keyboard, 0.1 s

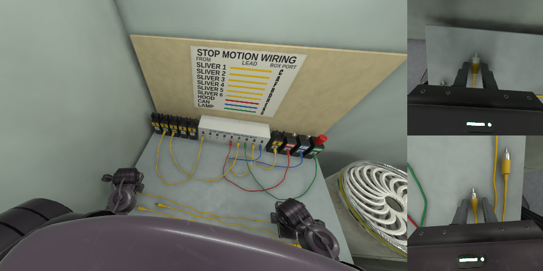R 316 665 57, 25 97 -5, -19 0 -98, 27. L -322 665 188, -26 96 6, 20 0 98, 26. Base. Head 10 52. Camera 679, 0 79 62, 100 0 0

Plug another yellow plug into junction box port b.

R> x27 L> x25
